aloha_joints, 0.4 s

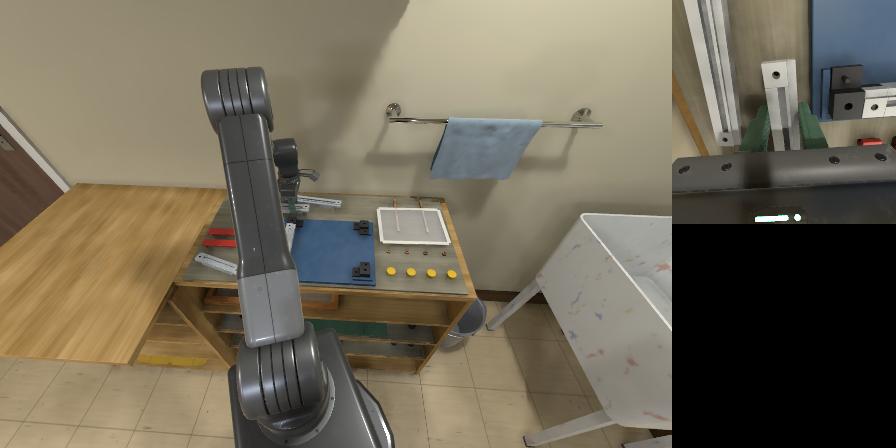R joints 9 56 70 0 54 -73, 635 -154 829, 0 0 -100, -90 43 0, 30. Torso joints 443. Base. Camera -92 -30 1486, 65 -26 -72, -37 -93 0
[0.152, 0.976, 1.225, -0.002, 0.940, -1.280, 0.27, 0.443, 0.000, 0.000, 0.000]

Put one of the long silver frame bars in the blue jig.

[0.247, 0.858, 1.306, 0.020, 0.974, -1.389, 0.00, 0.443, 0.000, 0.000, 0.000]
